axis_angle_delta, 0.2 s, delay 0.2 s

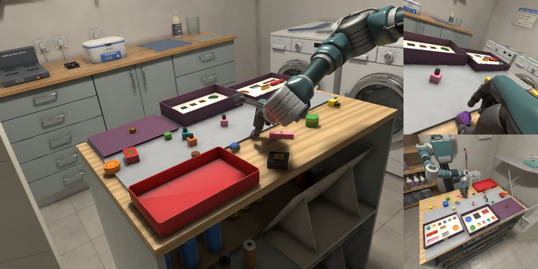R 500 119 38, 45 3 -89, 68 -66 32, 19, tips 15 23 125, 15 71 125, 7 44 74, -10 40 66, -22 39 60. Base. Camera -143 637 449, 79 -42 -45, -51 -85 -10

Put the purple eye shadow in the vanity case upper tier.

position: 0.4 -0.4 -1.4; rotation: 0.07 -0.99 -0.09 0.2; gripper: 2.0; thumb: 0.0 0.0 0.0; index: 0.0 0.0 0.0; middle: 0.0 0.0 0.0; ring: 0.0 0.0 -0.1; little: 0.0 0.0 0.0
